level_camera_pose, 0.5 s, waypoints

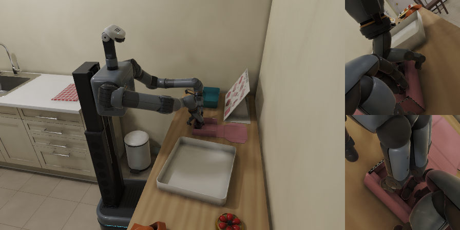R 128 981 1416, -35 94 2, 94 35 -5, 28, tips 17 16 108, 27 77 109, 6 44 77, -13 40 66. L 151 939 1500, -1 97 -24, 2 24 97, 42, tips 17 -17 124, 26 -76 125, 6 -76 125, -15 -76 121. Base. Camera 1851, -1 53 85, 100 3 0
R532745604465594502594535495028t500500500i500500500m500500500r500500500 L538735625499597476502524597042t500500500i500500500m500500500r500500500 B500500500

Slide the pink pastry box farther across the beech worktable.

R532746604465594502594535495028m500500498r500501499 L544724626503599483478517596042
